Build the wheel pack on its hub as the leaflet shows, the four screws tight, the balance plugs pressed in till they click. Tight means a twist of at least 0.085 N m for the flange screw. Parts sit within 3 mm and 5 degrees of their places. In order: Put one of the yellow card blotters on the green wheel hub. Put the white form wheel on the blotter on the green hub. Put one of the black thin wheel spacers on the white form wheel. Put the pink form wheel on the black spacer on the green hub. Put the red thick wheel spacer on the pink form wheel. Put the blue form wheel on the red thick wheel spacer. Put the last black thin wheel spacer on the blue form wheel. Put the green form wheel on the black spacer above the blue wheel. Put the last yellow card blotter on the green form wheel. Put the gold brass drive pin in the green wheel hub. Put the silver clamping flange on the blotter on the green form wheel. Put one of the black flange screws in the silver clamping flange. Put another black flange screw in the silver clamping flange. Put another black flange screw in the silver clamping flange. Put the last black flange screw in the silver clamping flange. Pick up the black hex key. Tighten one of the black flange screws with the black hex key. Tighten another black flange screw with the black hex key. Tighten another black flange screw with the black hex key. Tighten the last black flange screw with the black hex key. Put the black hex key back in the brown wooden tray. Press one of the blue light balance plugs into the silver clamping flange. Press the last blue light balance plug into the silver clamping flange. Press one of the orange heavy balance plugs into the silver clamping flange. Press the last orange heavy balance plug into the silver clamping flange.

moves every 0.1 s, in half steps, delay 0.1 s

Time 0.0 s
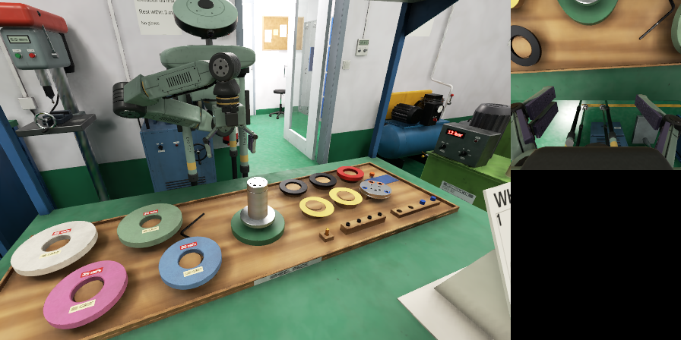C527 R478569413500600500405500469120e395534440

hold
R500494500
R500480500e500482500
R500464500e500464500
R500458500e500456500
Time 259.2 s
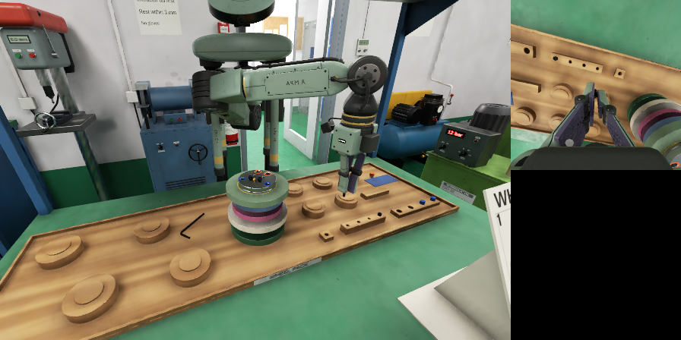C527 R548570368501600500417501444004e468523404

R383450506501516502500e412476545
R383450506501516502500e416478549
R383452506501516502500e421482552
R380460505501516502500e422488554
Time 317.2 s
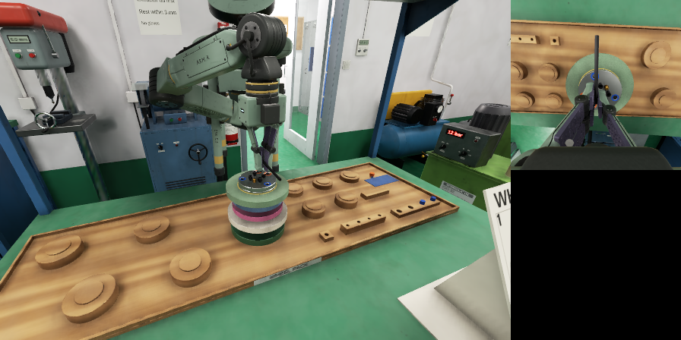C527 R500555366500600500413500451004e434522421

R493500501501378502500e497506500
R491500502500380503500e495500504
R490500504500380500500e492496509
R490502504500378500500e490504506
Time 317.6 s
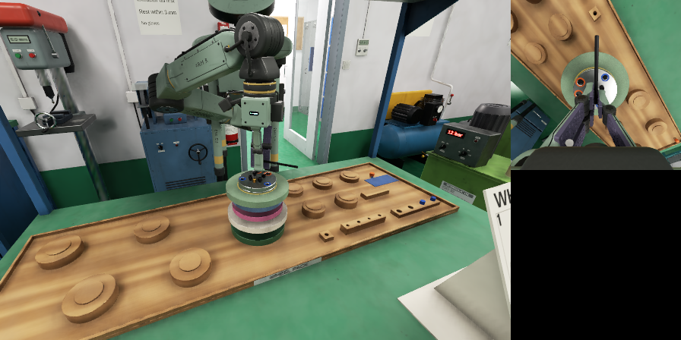C527 R499556366500600500484500401004e434526420

R487500503500380500500e489498509
R486500502500380500500e491494511
R486500502500380500500e491496511
R486502502500380500500e491502508
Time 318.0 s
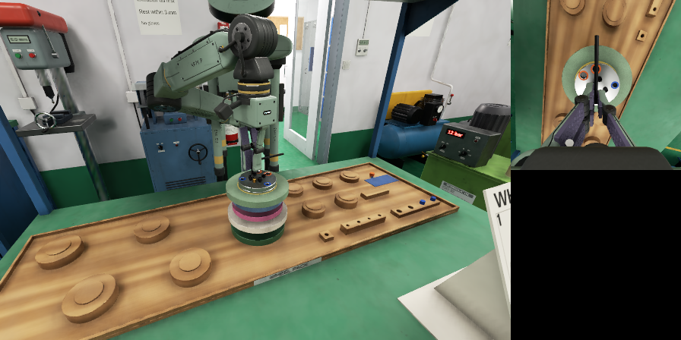C527 R496556367500600500568500426004e432525422

R487502500500380500500e492500507
R490500501501380502500e495500504
R492500499501380502500e497500503
R493500498500380500500e498516494
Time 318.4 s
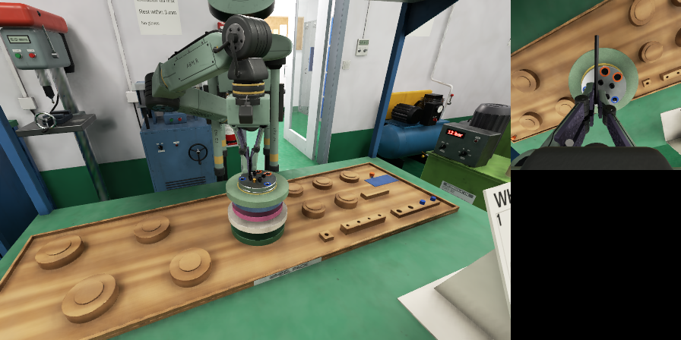C527 R493556367499600500600501506004e430525423

R495502497500386500500e498528489
R499508498500426500500
R500512500500482500500
R503508500500544500500e500492503
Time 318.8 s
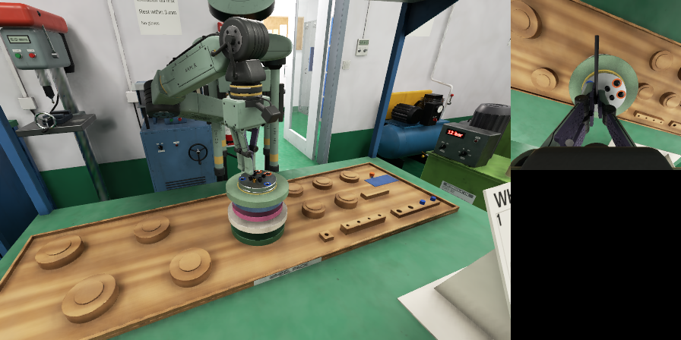C527 R493557366500600500576501565004e429530422

R506508500501592502500e502476509
R508508501503616500500e503464516
R508508501500618500500e502466517
R508508501499620498500e500476513
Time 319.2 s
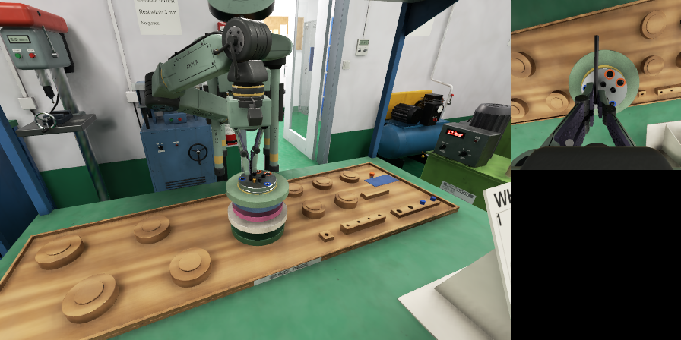C527 R494557367499600500600501507004e430525423

R506508500500620500500e502478511
R504508499502622499500e505472515
R503508495502620499500e506474510
R502508493502620499500e506490500
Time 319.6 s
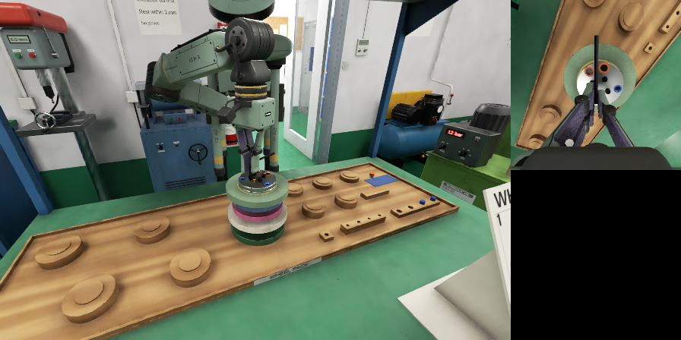C527 R495557367500600499569500428004e431519426

R502508490500618500500e503506492
R502508490500622500500e505504493
R502508490500620500500e503504495
R499508493500620500500e502500499
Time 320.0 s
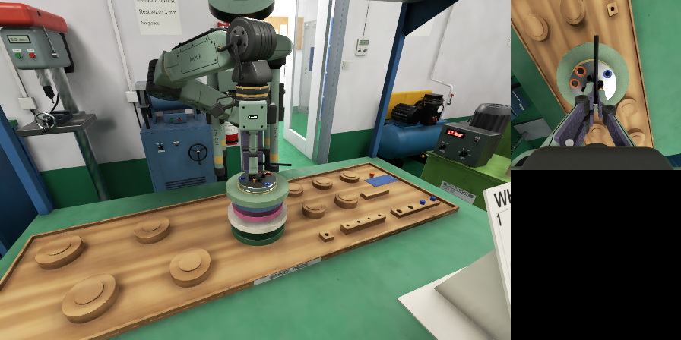C527 R495557365500600500491500400004e432518426

R499508496499618498500e497504500
R495508497499622498500e495502504
R492506497500620500500e496504501
R492506497502618499500e497500503
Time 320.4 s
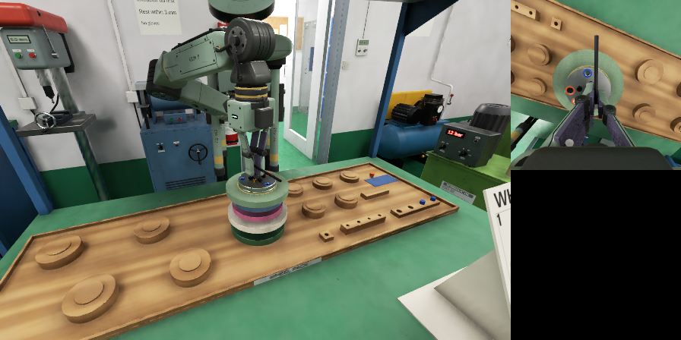C527 R495557364500600499419499442004e432518426

R492506499500620500500e498496504
R493506501500618500500e496506501
R493506501501620502500
R494506502502620499500e494504502
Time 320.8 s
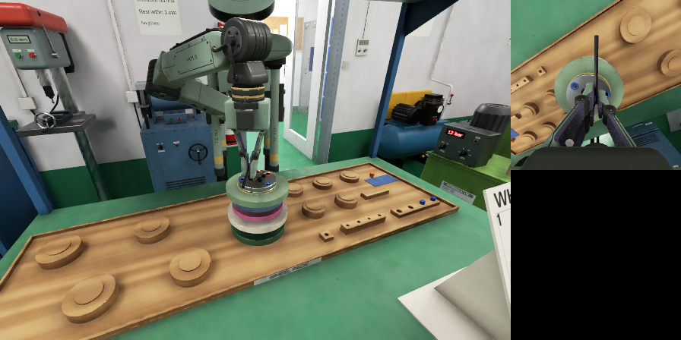C527 R493557364500600499403500523004e432518426

R494506505500622500500
R497506505500618500500e493506504
R497506505500622500500
R498506507500620500500e493510501
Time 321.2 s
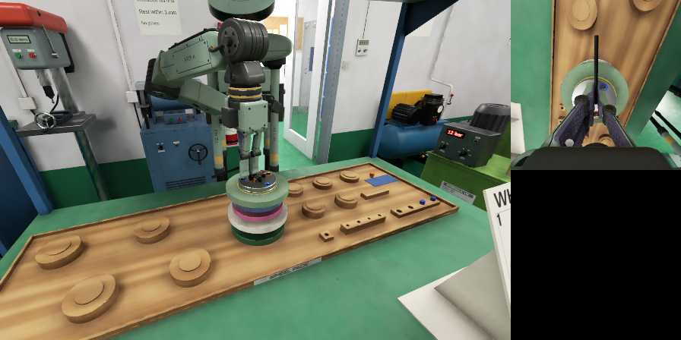C527 R492557365499600500455500589004e431517427

R500506506500612500500
R501506502500572500500
hold
R502506499500506500500
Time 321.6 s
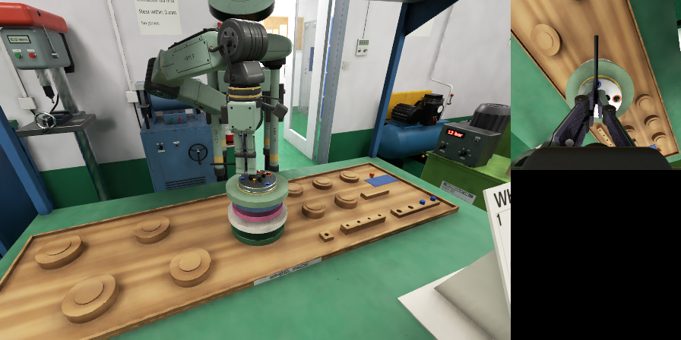C527 R492557366499600500515500599004e430517428

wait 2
R502498499
R502492499500494500500
R502492496500452500500
R500496494500406500500e497532479
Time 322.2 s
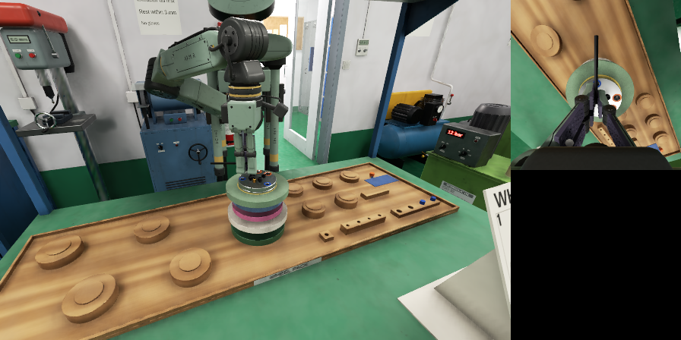C527 R492557366499600500515500599004e431517428

R502500493500384500500
R503500492500380500500e503536476
R505502493501380502500e507532478
R506500495501378502500e508506491
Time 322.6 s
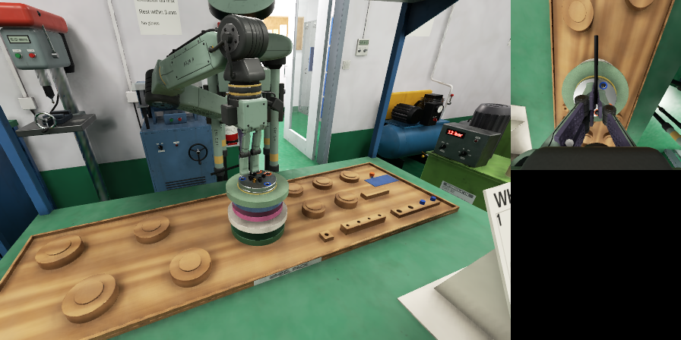C527 R492556364500600500441500581004e430524423

R506500498500380500500e503504495
R507500499500380500500e503498497
R508502501500378500500e503500497
R508500501500378500500e505502496
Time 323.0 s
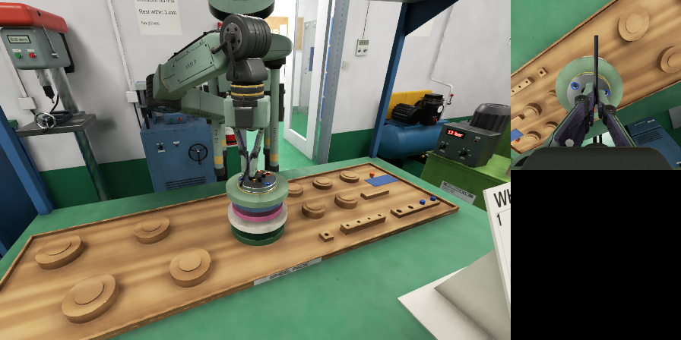C527 R494556364500600500400500505004e432526421

R507500505500376500500e502500499
R504500505500378500500e500506497
R502500506500380500500e498500501
R502500506500380500500e498502501
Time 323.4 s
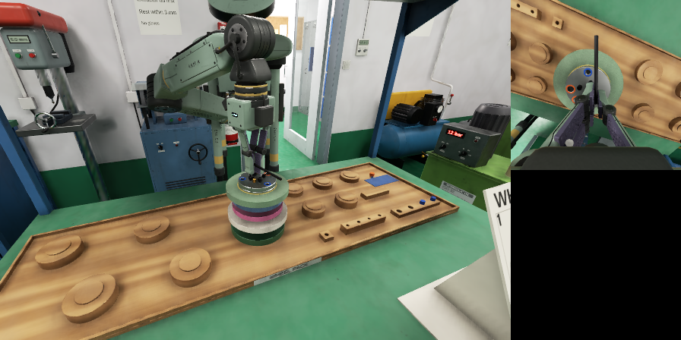C527 R495556364500600500434500425004e432526421

R501498507500378500500e498490507
R501500507500378500500e497500503
R498500507500378500500e495494507
R498502507500376500500e494504502
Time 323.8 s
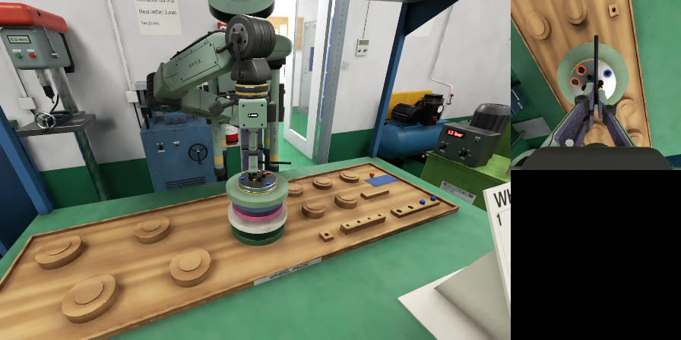C527 R495556365500600500516500401004e432526422

R497500505500378500500e495500504
R495500504500378500500e496506501
R493500504500380500500e494498505
R491500502500378500500e494502502
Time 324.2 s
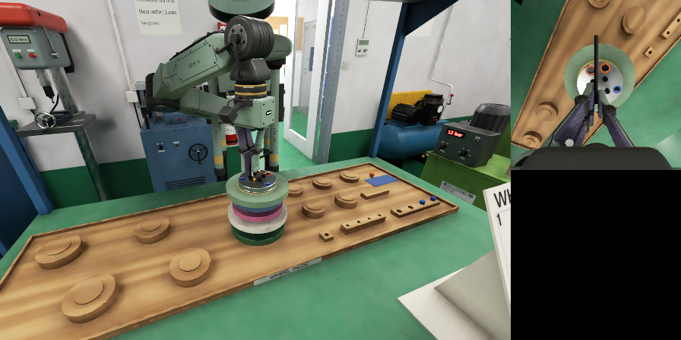C527 R495556367500600500587500451004e430526422

R493500501501376502500e497496505
R494502500501386502500e497502503
R496506498500426500500
R499512498500480500500
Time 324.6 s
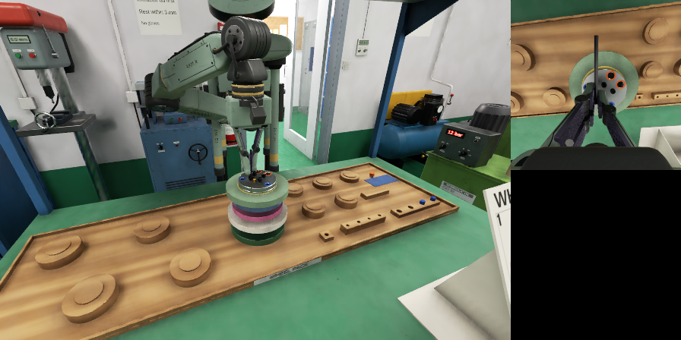C527 R493556367499600500596501526004e430526423

R503510503500546500500e498486510
R505508503500594500500e500470516
R507508502502618499500
R505506496500624500500
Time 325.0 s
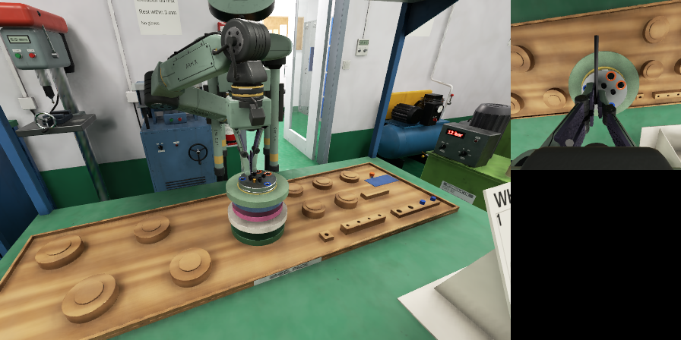C527 R493557367500600499597500525004e429524425

R503506495500626500500e508470512
R503506492500626500500
R503506492500624500500e508488501
R504506489500626500500e506504492
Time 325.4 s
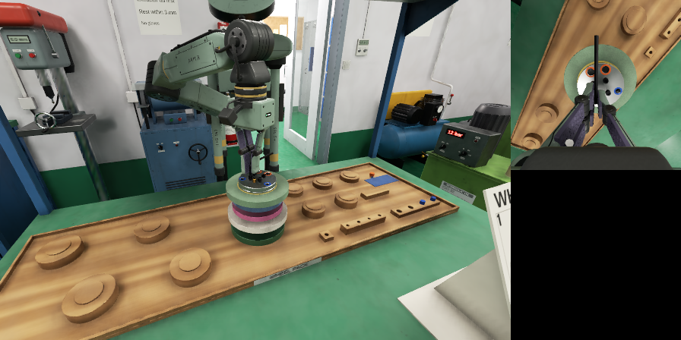C527 R495557367500600500574500432004e431518427

R502506490500624500500e505502493
R501506492500624500500e502506493
R499506493498626501500
R495506494500624500500e499504498
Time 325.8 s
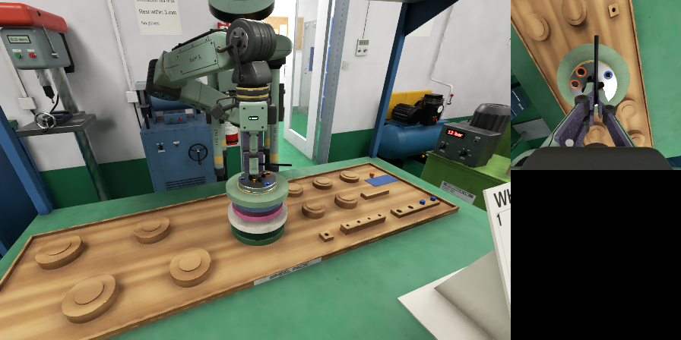C527 R495557365500600500492500400004e432518426

R492506494500624500500e498500504
R490506495500626500500e497506500
R490506495500626500500e498500501
R492506497500626500500e497506497
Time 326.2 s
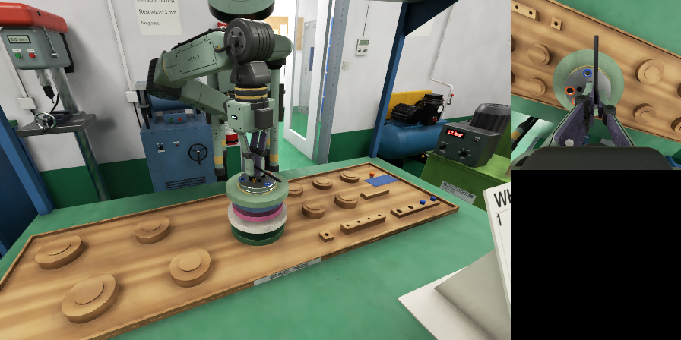C527 R495557364500600499418500443004e432518426

R493506498500624500500e497500503
R493506501500626500500e496504501
R493506504500622500500
R493506504500622500500e494502505
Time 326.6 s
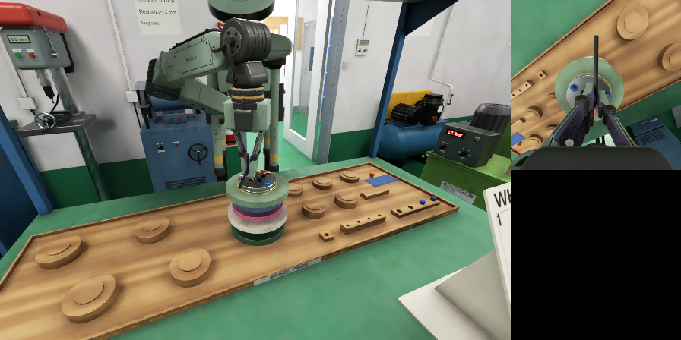C527 R493557364500600499405500531004e431518426

R495508504500624500500e495502504
R497508505500624500500e494506500
R500508506500626500500e494502502
R502508506500614500500e498488510
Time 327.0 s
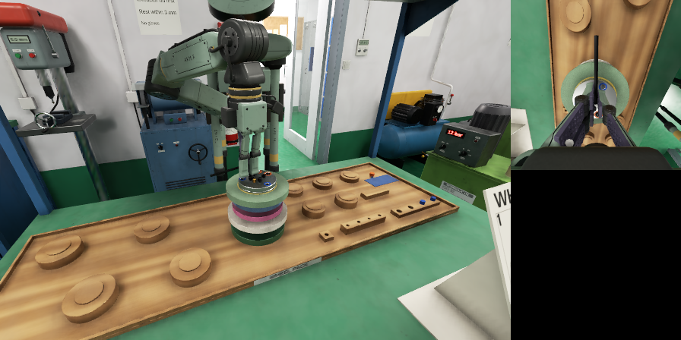C527 R492557365499600499464500593004e430518427

R503508503500572500500e501486510
R503508500500532500500e501494504
hold
hold
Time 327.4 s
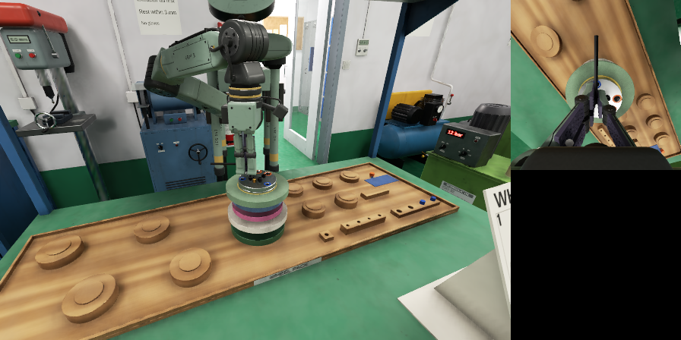C527 R492557366499600500517501598004e430515429

R503500497
R503494497502492499500
R502492496502450499500e499514490
R500496494500406500500e499530480
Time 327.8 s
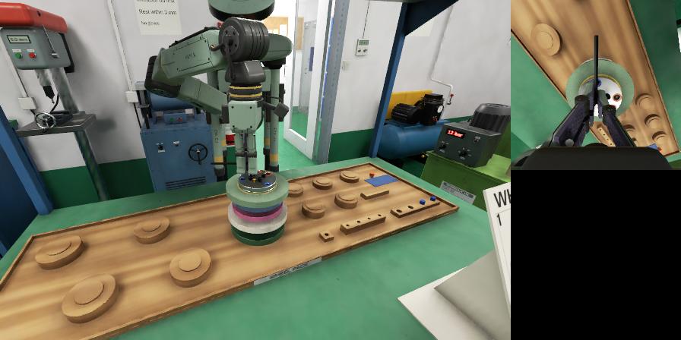C527 R492557365499600500511500599004e431516428

R502500493500386500500
R505502493500380500500e500538476
R505500493500378500500e503532479
R506500495500376500500e506530479
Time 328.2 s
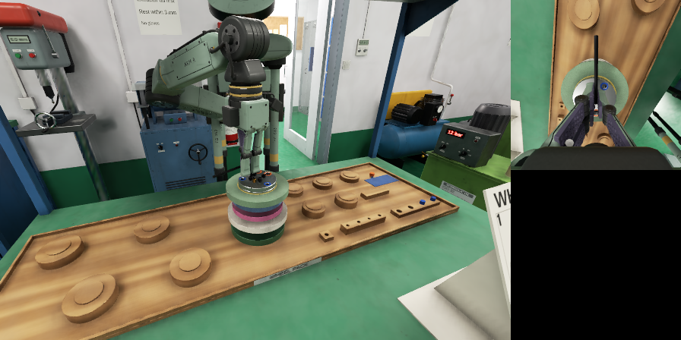C527 R493556364500600500434500575004e430523424

R506500498500380500500e505506493
R506502498500380500500e505500496
R506500500498378501500e504496499
R507502499500378500500e505500496
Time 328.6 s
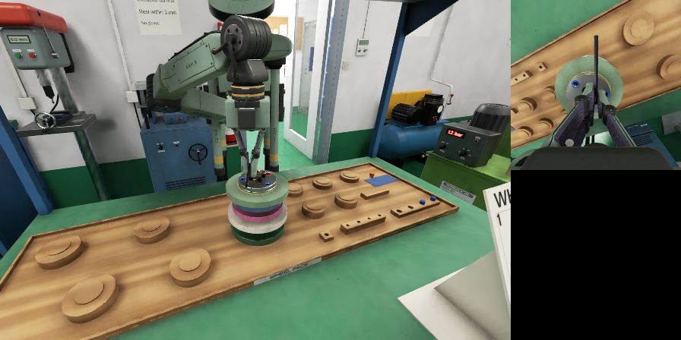C527 R494556364500600500400500495004e431526421

R507500502500378500500e503500497
R505500506500380500500e500504497
R504500507500378500500e498498501
R502500506500380500500e498496504
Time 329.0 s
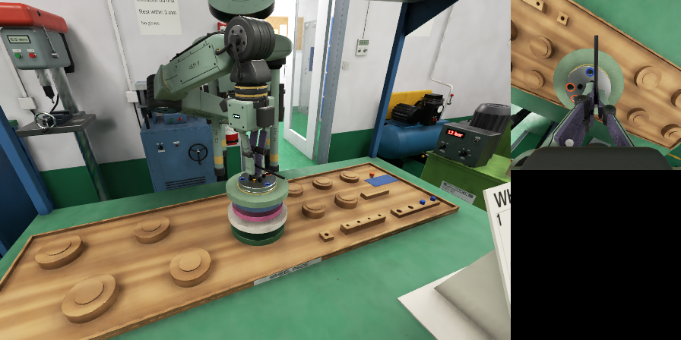C527 R495557364500600500442500418004e432526421

R501500507500380500500e497504500
R501500507500378500500e497500503
R498500507500378500500e495500504
R498500507500378500500e495496507
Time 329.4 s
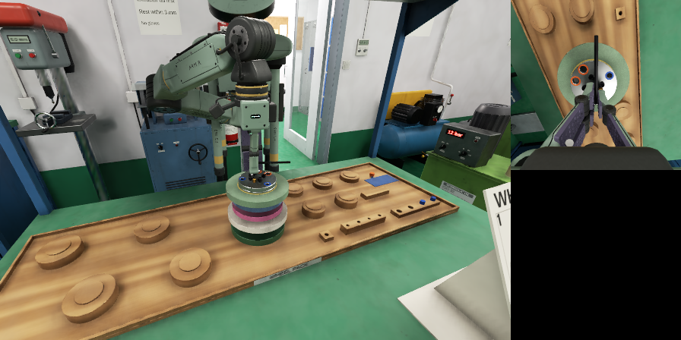C527 R495557365500600500527500404004e431526421

R497500505500378500500e495500504
R494500505500376500500e495496507
R491500502500378500500e494504502
R491500502500378500500e494498505
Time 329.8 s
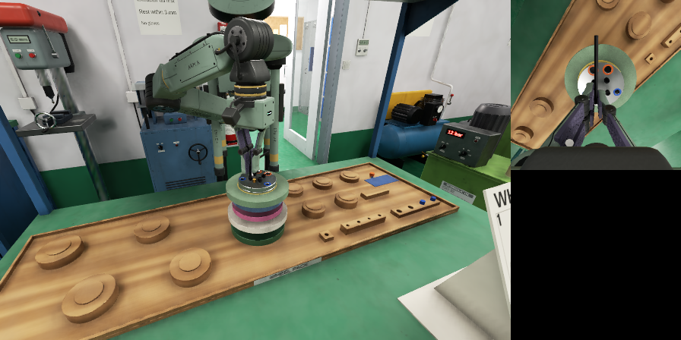C527 R494557367500600500592500460004e430526423

R492500499500376500500e496508498
R493500498500384500500
R497506500500426500500e499522490
R498512501501480502500
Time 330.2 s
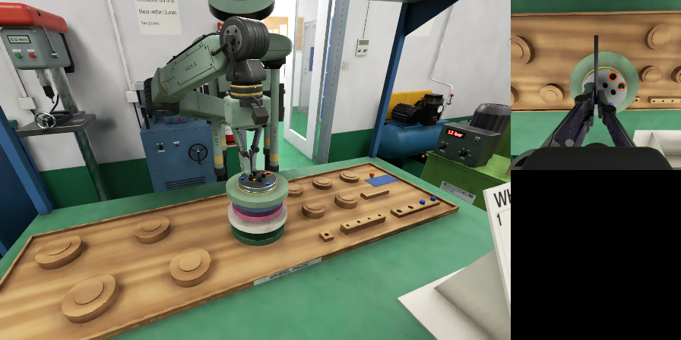C527 R493557366500600500591500542004e429529422

R501510502500546500500
R503510500500594500500e500476513
R506510498501618502500e503464516
R507510496501626502500e507462515
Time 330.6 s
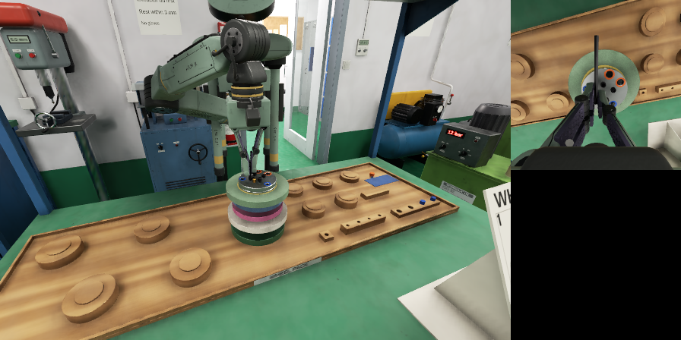C527 R493557367500600499600500503004e429527423

R509510495500624500500e507476508
R509510495499626498500e507478508
R508510493499626498500e508470512
R505510493500624497500e504488505
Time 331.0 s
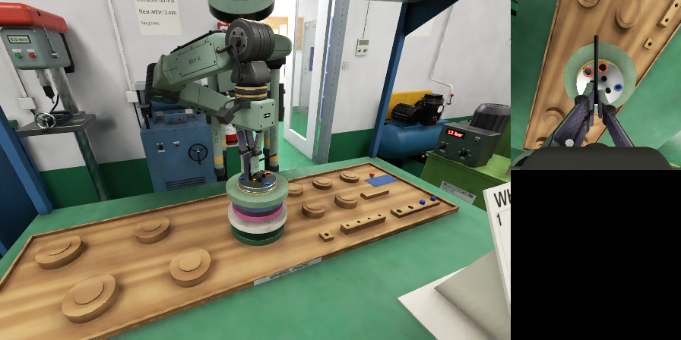C527 R495557367499600500564500423004e431520425

R501510492502624499500e502500499
R499510490502624499500e500508494
R496510490500624500500
R496510490499624498500e499504498
